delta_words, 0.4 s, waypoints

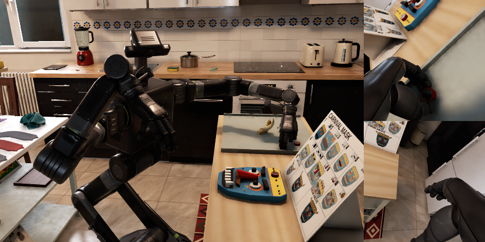R -80 360 827, 0 100 0, 82 0 -57, 96, tips 15 -12 123, 21 106 124, 4 106 125, -13 107 122, -28 104 102. L 451 627 1368, 1 100 0, 31 0 95, 22, tips 15 -27 124, 24 -64 125, 6 -65 126, -10 -40 65, -21 -40 59. Base. Camera 651, -1 34 94, 100 3 0

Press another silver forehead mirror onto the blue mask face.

R right 0 L up 25 away 1 close 16t501491497i499505499m500505498r500500496l501500497 B500500500
